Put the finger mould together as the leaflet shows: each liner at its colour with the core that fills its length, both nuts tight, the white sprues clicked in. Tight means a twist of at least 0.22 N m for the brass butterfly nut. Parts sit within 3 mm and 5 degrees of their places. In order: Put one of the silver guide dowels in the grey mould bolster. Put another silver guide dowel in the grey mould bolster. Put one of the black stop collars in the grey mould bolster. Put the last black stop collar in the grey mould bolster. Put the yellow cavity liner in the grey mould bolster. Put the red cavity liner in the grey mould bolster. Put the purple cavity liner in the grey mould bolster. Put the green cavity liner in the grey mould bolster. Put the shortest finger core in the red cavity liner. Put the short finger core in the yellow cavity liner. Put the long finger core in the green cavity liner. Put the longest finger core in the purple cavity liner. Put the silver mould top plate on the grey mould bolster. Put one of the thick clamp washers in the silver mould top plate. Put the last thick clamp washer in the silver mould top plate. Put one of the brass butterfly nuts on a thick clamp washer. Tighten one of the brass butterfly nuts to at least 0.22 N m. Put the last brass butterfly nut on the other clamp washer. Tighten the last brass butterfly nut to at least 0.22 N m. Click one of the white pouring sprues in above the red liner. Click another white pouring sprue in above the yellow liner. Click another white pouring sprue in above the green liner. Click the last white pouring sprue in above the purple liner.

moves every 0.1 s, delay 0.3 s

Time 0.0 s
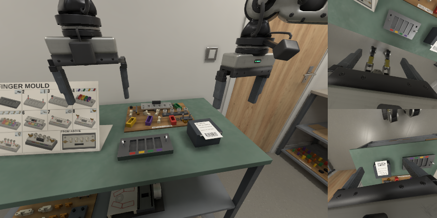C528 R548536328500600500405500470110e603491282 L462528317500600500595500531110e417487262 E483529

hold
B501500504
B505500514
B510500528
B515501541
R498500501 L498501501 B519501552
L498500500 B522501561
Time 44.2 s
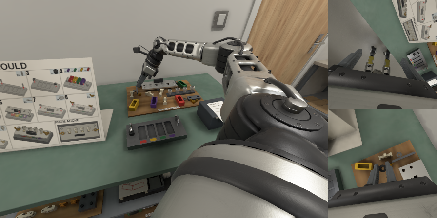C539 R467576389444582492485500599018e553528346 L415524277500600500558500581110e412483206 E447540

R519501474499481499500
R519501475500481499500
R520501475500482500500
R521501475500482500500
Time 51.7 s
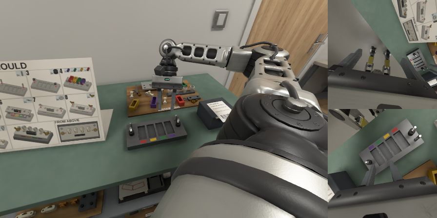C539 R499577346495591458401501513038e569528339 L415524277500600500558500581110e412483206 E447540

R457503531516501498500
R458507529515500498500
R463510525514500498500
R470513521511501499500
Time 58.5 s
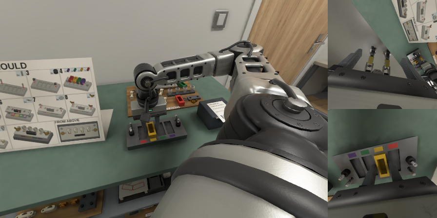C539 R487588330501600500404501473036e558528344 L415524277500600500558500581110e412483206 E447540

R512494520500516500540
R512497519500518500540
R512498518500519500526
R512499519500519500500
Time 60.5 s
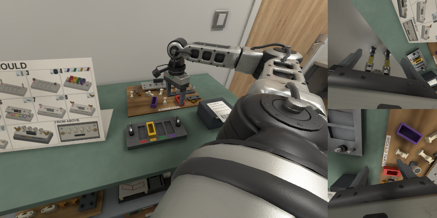C539 R512581370501600500443500582079e575529335 L415524277500600500558500581110e412483206 E447540

R513509520501512500500
R509509514501507500500
R504507507
hold
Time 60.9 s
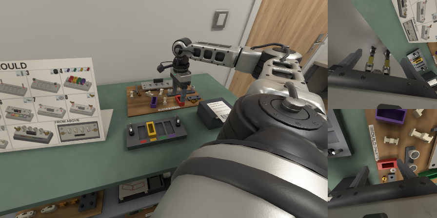C539 R517583378500600499467501595079e575529336 L415524277500600500558500581110e412483206 E447540

hold
R500500500
hold
hold
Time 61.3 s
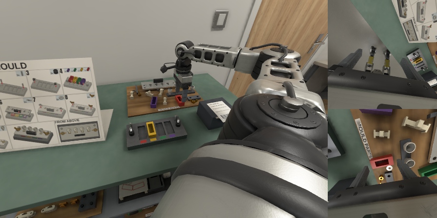C539 R519586382500600500473500596079e574529336 L415524277500600500558500581110e412483206 E447540

R500507499
R500513498
R500513499
R500509500500499500500
R500505500
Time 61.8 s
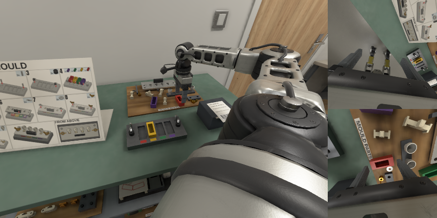C539 R519589382500600500473500596079e574529336 L415524277500600500558500581110e412483206 E447540

hold
hold
R500500500500500500476
hold
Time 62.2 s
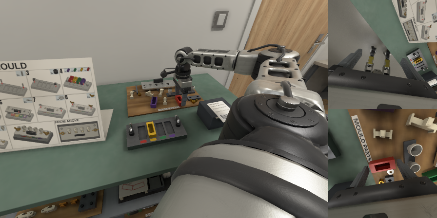C539 R519591382500600500472500596079e574529336 L415524277500600500558500581110e412483206 E447540

hold
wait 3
R499492500
R499483498
R496474494
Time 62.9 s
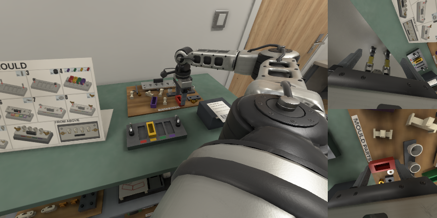C539 R519591382500600500472500596067e574529336 L415524277500600500558500581110e412483206 E447540

R492469491
R488473486
R484481480
R477489472
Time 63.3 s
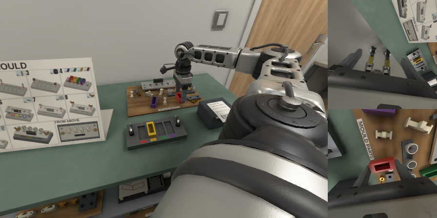C539 R518583380500600500472500596067e575529335 L415524277500600500558500581110e412483206 E447540

R471495464499501500500
R468499460
R467501458
R467502458
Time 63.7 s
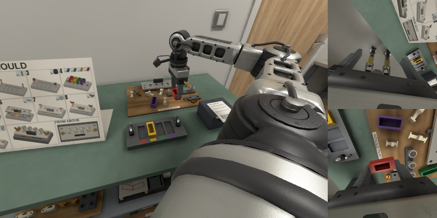C539 R510575369500600500473500596067e573528337 L415524277500600500558500581110e412483206 E447540

R468502459
R468500459
R469498460e471495513 Le500500501
R472503464
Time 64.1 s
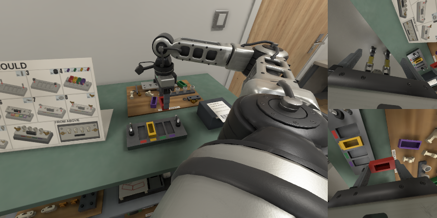C539 R497576353500600500473500596067e567528340 L415524277500600500558500581110e412483206 E447540

R476509470
R483518479
R490522487
R495518493
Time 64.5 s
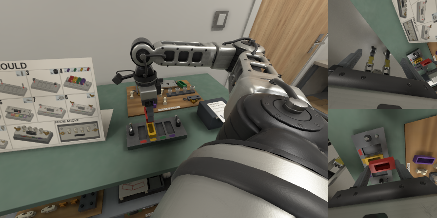C539 R484576336500600500473500596067e555527345 L415524277500600500558500581110e412483206 E447540

R498511497
R500506499
hold
R500500501
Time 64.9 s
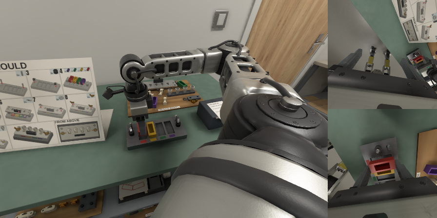C539 R479585328500600499473501596067e548529347 L415524277500600500558500581110e412483206 E447540

hold
hold
hold
R500500500
R500501499
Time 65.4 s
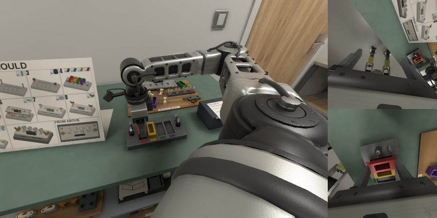C539 R479586328500600499473501596067e548529347 L415524277500600500558500581110e412483206 E447540

R500503498
R500505499
R500505499
R500505499
R499505500
R499505500
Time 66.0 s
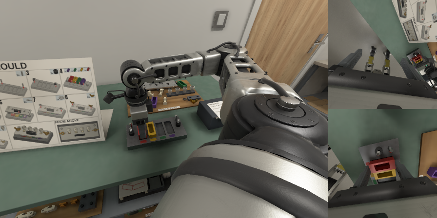C539 R479588328500600499473501596067e548530347 L415524277500600500558500581110e412483206 E447540

R499504500
hold
hold
R500500499500500500514
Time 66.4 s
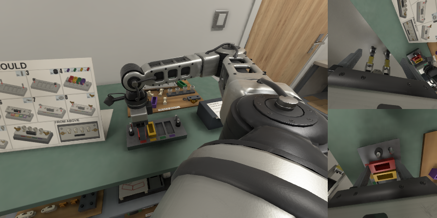C539 R479589328500600499473501596067e548530347 L415524277500600500558500581110e412483206 E447540

R500500499500500501509
hold
R500500500500500500500
hold
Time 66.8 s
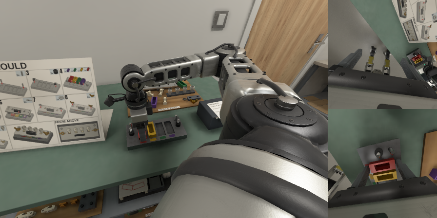C539 R478590328500600500473500596081e548530347 L415524277500600500558500581110e412483206 E447540

hold
R500492500
R499485502
R500485508500501500500
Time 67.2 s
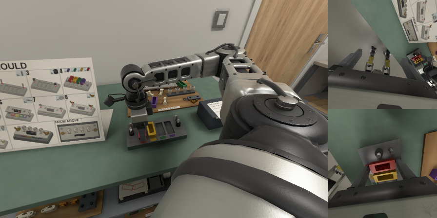C539 R478590328500600500473500596076e548530347 L415524277500600500558500581110e412483206 E447540

R502489518500502500500
R506493533500505500500
R510495546500509500503
R510497555500511500500
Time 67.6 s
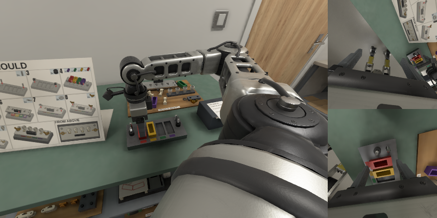C539 R478584330500600500474500597076e548529347 L415524277500600500558500581110e412483206 E447540

R509499558500511500500
R508501557501511499500
R508502553501511499500e496498502
R508504545501509500500e494498503
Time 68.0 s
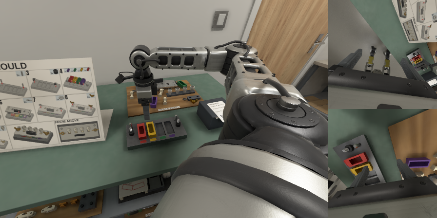C539 R482582351500600499488501599079e554529346 L415524277500600500558500581110e412483206 E447540

R507506537501506500500e494500503
R504508523501503500500e496502501
R501507510e498501501
hold
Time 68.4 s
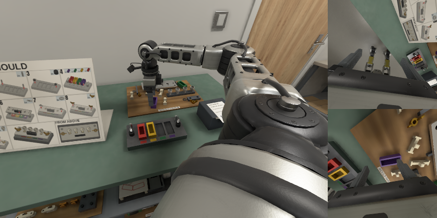C539 R485584373500600499503501600079e552529346 L415524277500600500558500581110e412483206 E447540

hold
hold
hold
hold
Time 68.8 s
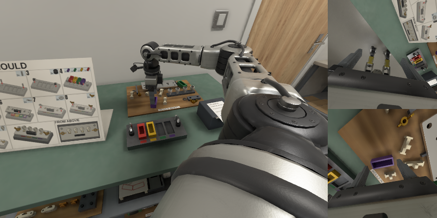C539 R486586378500600500504500600079e551529347 L415524277500600500558500581110e412483206 E447540

R499507500
R499514500
R500514500
R500509501
R500504501
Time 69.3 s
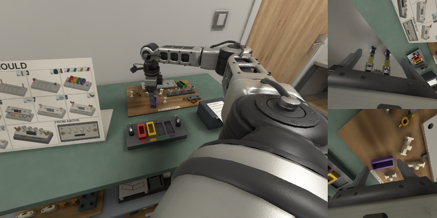C539 R486588378500600500504500600079e551529347 L415524277500600500558500581110e412483206 E447540

R500502500
hold
hold
R501500500500500500476
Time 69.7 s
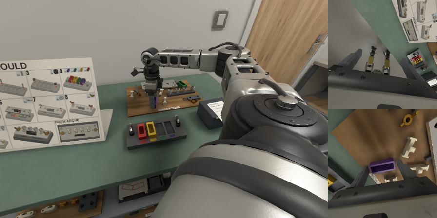C539 R486591378500600500504500600079e550530347 L415524277500600500558500581110e412483206 E447540

hold
R500500500
hold
hold
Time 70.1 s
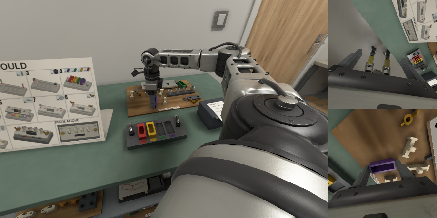C539 R486592378500600500504500600067e550530347 L415524277500600500558500581110e412483206 E447540

hold
R501494499
R502488496
R504485490500499500500
R506485484500498500500
R510488476500495500500
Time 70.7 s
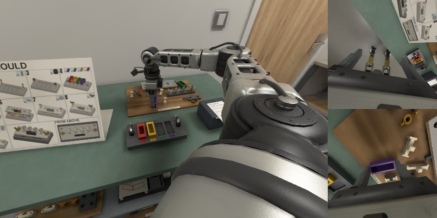C539 R486590377500600500504500600067e551530347 L415524277500600500558500581110e412483206 E447540

R514492468499493500500
R517495461499491500500
R519497456499489500500
R520500452499489500500
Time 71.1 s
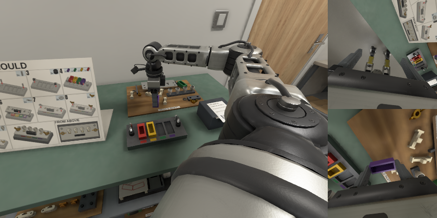C539 R490584369500600501498499600067e557529345 L415524277500600500558500581110e412483206 E447540

R519502452499489499500
R517505456499491499500
R513506462499493500500
R508506475499496500500
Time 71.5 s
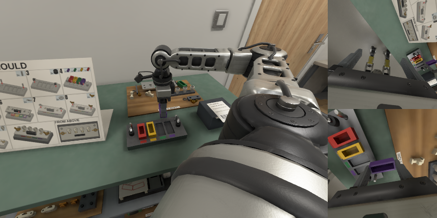C539 R498583349500600500483500598067e569529339 L415524277500600500558500581110e412483206 E447540

R504505488
R502503497
hold
R500500500
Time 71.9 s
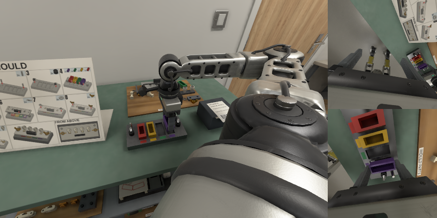C539 R504586335500600500474500597067e576528335 L415524277500600500558500581110e412483206 E447540

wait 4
R499502500
R499503499
R500504499
R500505500
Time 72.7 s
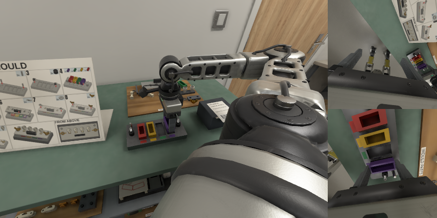C539 R504586335500600500474501597067e576528335 L415524277500600500558500581110e412483206 E447540

R500506500
R499507500500500500500
R499510500
R500500501
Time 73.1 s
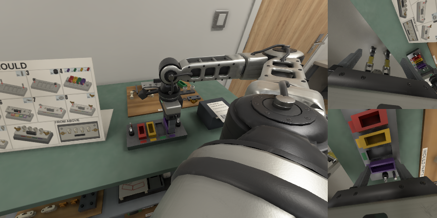C539 R504588335500600500474500597067e575528335 L415524277500600500558500581110e412483206 E447540

hold
R500501500
hold
hold
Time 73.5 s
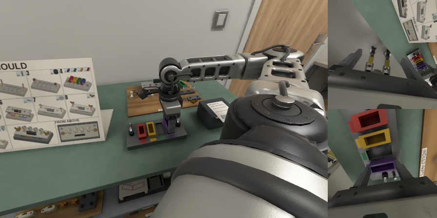C539 R504587335500600500474500597067e576528335 L415524277500600500558500581110e412483206 E447540

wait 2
R500499500
R501498500
R501498500
R502499499501499500500
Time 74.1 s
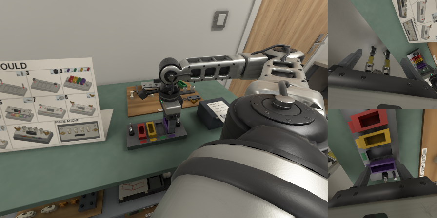C539 R504587335500600500474500597067e576528335 L415524277500600500558500581110e412483206 E447540

R501501499
R501504500500500500500
R501506501
R501507501
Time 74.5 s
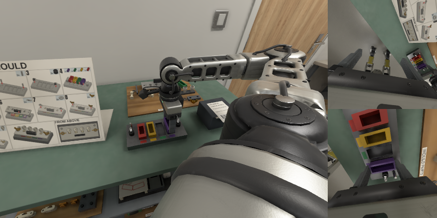C539 R504587335500600501473500596067e576528334 L415524277500600500558500581110e412483206 E447540

R501508500
hold
hold
hold
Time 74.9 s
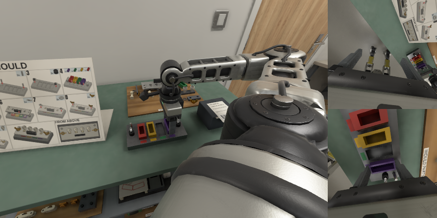C539 R504589335500600500474500596067e576528334 L415524277500600500558500581110e412483206 E447540

R502501500500500500514
R502501500500500500509
R501500500
hold
hold
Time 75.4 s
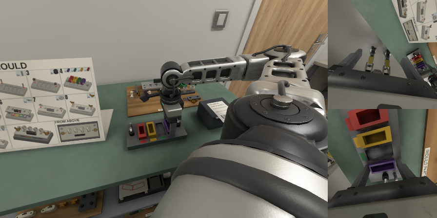C539 R505590335500600500474500597077e577528334 L415524277500600500558500581110e412483206 E447540

hold
R500492500
R501485501
R503481507500499499500
R505480517
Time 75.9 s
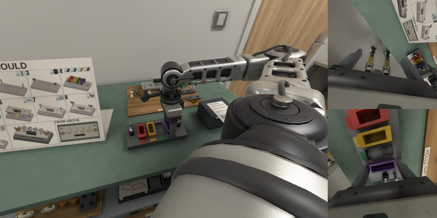C539 R505590335500600500474500596076e577528334 L415524277500600500558500581110e412483206 E447540

R508484530500498498500
R511489540501497496503
R513493547502496495500
R514496551502495495500
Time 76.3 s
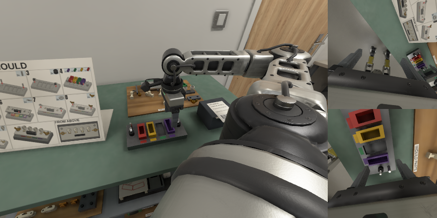C539 R506581340501600500472500596076e577528333 L415524277500600500558500581110e412483206 E447540

R514499552502495494500
R513502552502495494500
R512503552503495495500
R512502552503495495500
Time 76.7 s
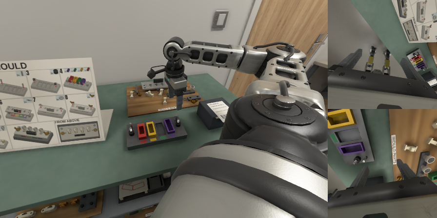C539 R512578362508600503466500594079e576528335 L415524277500600500558500581110e412483206 E447540

R512501553503496495500
R513501554503496495500
R514501554503495494500e475500513
R515501554504495494500e471499514
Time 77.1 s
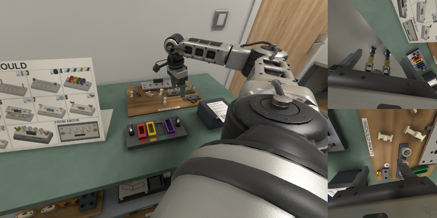C539 R517579388516599506459501591079e566529341 L415524277500600500558500581110e412483206 E447540

R514503553504495495500e468499513
R512507551504495496500
R509511541503496496500
R506513529
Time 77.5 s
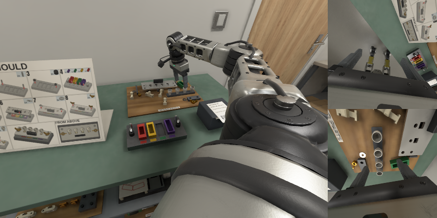C539 R523580408522597511454501589079e557529345 L415524277500600500558500581110e412483206 E447540

R502511516502499499500
R500508507
R500505502
hold
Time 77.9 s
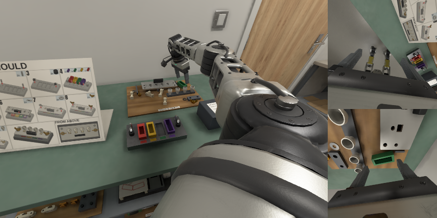C539 R526585424525596514450501587079e540530349 L415524277500600500558500581110e412483206 E447540

hold
hold
hold
R499506500
R499513499
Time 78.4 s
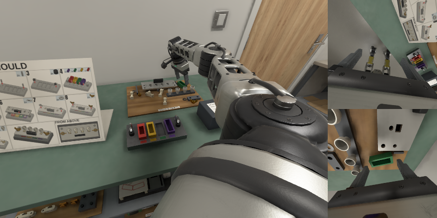C539 R526586424526596515449500586079e538531349 L415524277500600500558500581110e412483206 E447540

R499513499
R500508500
R500504500
hold
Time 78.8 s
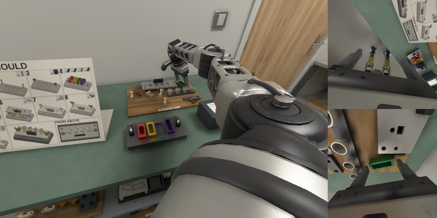C539 R526590424526595515449500586079e538533349 L415524277500600500558500581110e412483206 E447540

hold
R500500500500499500476
hold
R500500500500500500500
hold
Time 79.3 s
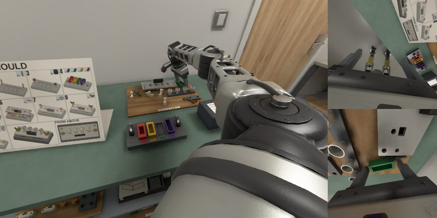C539 R526592424526595515449500586079e538533349 L415524277500600500558500581110e412483206 E447540

hold
hold
R500490500
R499479499
R499467496
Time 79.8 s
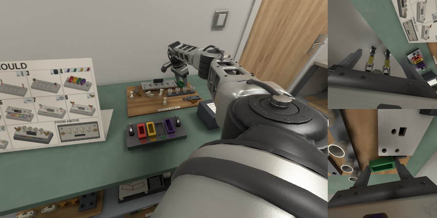C539 R526591424525595515449500586067e538533349 L415524277500600500558500581110e412483206 E447540

R498460492500501500500
R496465484500504500500
R495477477500508500500
R496489478499513500500
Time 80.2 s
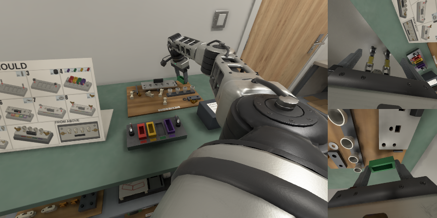C539 R525578422525596515449500586067e542528349 L415524277500600500558500581110e412483206 E447540

R496497480499517500500
R495500482499518500500
R496501483500519500500
R496501484500519500500
